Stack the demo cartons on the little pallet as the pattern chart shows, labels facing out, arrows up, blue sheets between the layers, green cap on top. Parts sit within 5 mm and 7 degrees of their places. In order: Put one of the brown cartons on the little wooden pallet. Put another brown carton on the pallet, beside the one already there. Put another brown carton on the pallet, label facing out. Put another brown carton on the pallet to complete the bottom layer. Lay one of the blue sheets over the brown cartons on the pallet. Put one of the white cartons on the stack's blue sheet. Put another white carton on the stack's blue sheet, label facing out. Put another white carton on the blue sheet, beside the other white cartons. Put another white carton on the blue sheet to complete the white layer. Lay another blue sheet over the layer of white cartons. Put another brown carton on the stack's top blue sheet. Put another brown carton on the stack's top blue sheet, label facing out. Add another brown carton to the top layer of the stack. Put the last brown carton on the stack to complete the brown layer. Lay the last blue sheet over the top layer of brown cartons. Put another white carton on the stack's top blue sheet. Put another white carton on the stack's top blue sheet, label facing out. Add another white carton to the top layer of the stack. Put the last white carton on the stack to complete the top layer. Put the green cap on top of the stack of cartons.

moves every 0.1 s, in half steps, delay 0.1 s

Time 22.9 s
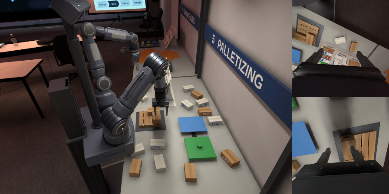C535 R518706486500600500401500512066e509588437 L473652570500600500467500594110e408568534

R582506426500530500540
R582508426500530500537
R582508424500530500500
R582506424500530500500
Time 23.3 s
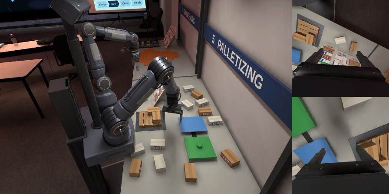C535 R535708471500600500406500533106e513589426 L473652570500600500467500594110e408568534

R582506426500530498500
R582508426500530498500
R580508426500528500500
R580508426500528500500
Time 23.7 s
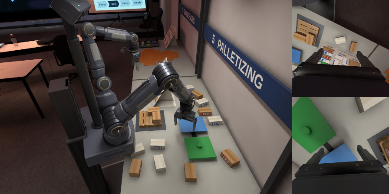C535 R553709455500600500415500553109e517592417 L473652570500600500467500594110e408568534

R580506426500528500500
R580506426500530500500
R580506426498530498500
R582508424498530498500
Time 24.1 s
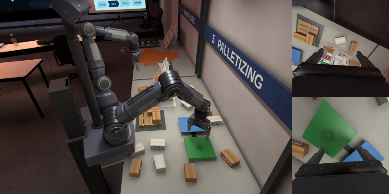C535 R571711439499600500429499570109e522598409 L473652570500600500467500594110e408568534

R580508428500528498500e526546472
R584508426500530500500
R582506426500530500500
R580506428500528498500
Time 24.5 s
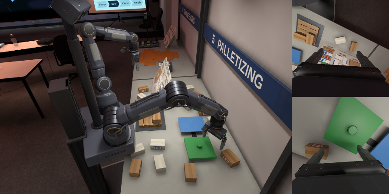C535 R588713424499600500446500584109e527607404 L473652569500600500467500594110e407568534

R574506432500528498500
R568506438500526498500
R554504450500520498500
R534502470500512498500
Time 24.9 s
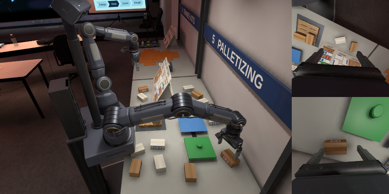C535 R604714410500600500463500593109e533621401 L473652569500600500467500594110e407568534

R514498486
hold
hold
hold
hold
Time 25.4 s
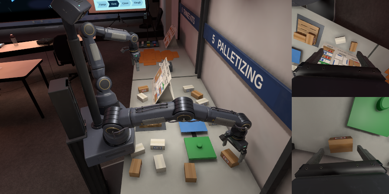C535 R607714408500600500466500594109e534626401 L473652569500600500467500594110e407568534

hold
R498498502
hold
R498498502
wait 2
R498518500
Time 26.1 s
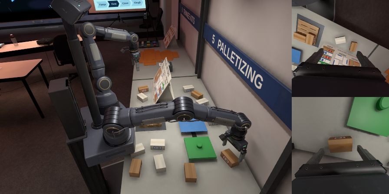C535 R607714408500600500466500594109e534626402 L473652569500600500467500594110e407568534

R498536500
R498548500
R498548500498502500500
R498540500
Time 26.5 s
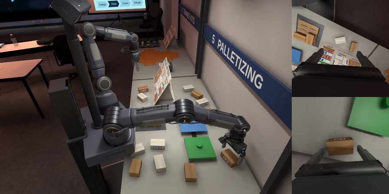C535 R607721408500600500466500594109e535630402 L473652569500600500467500594110e407568534

R500524500500500500469
R498512500
hold
R498500500
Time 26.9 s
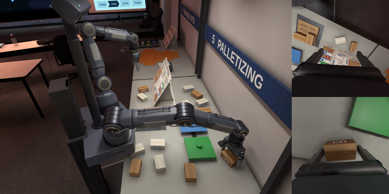C535 R607727408500600500466500594109e536635403 L473652569500600500467500594110e407568534

hold
hold
hold
hold
hold
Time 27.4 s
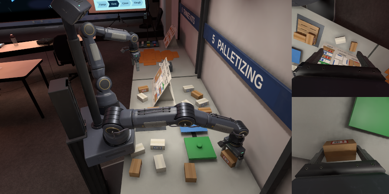C535 R607728408500600500466500594094e536635403 L473652569500600500467500594110e407568534

hold
R498480500
R496458502
R486432510500502500500
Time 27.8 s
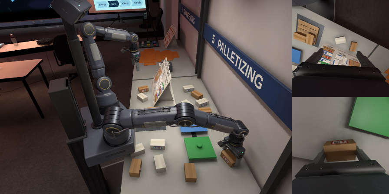C535 R607727408500600500466500594088e536634403 L473652569500600500467500594110e407568534

R470420522
R448430542500504500500
R426452558500506500500
R414470568500506500500
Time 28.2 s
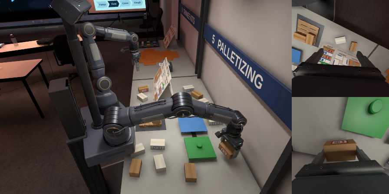C535 R601712413500600500468500595088e532618403 L473652569500600500467500594110e407568534

R410476572500506502500
R412480572500506502500
R412482572500506502500
R410482572500506500500e466450522
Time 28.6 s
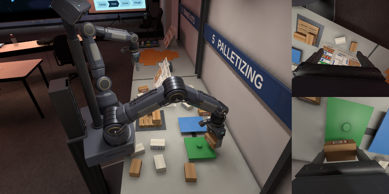C535 R584707427500600499473501596088e524602407 L473652569500600500467500594110e407568534

R410482570500508500500e466454524
R410482570502508500500
R412484572502506502500
R412486572500506502500
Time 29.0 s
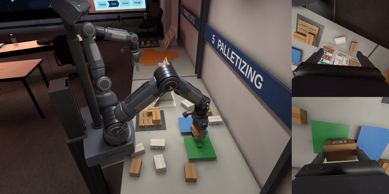C535 R565704442500600500478500598088e517591413 L473652569500600500467500594110e408568534

R414490568500506500500
R412492570500506500500
R410496570500506500500
R410498572500508502500
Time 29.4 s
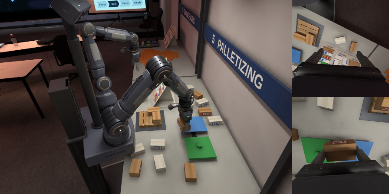C535 R547702457500600499482501598088e510585421 L473652570500600500467500594110e408568534

R412500570502508502500
R412502570502506500500
R412504570500506500500
R412506568500506500500
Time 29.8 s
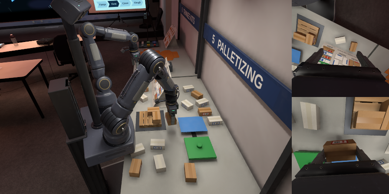C535 R528702473500600500488500599088e503581432 L473652570500600500467500594110e408568534

R414508568500506500500
R412510568502506500500
R414508570502506500500
R414508568500506500500
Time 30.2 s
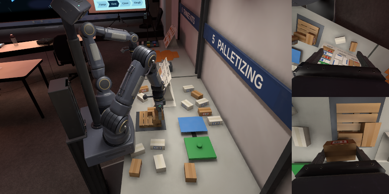C535 R510704488500600500492500600088e494581446 L473652570500600500467500594110e408568534

R412508570500508502500
R416508564502506502500
R424506558502506500500
R444504544
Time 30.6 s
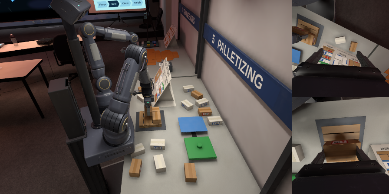C535 R491706503500600499497501600088e484583459 L473652570500600500467500594110e408568535

R464504526
R482502512
hold
hold
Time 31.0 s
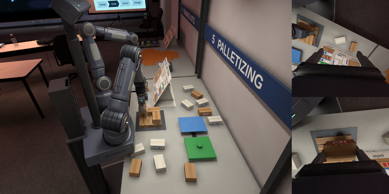C535 R483708509500600500499500600088e478585465 L473652570500600500467500594110e408568535

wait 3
R500498496
hold
R500498496500502500500
hold
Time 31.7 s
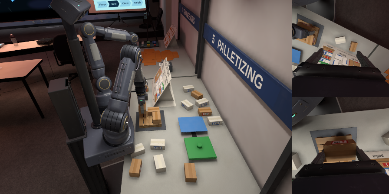C535 R483708509500600500499500600088e478585465 L473652570500600500467500594110e408568535

hold
R498512498e510510508
R498528498e510520518
R498542498
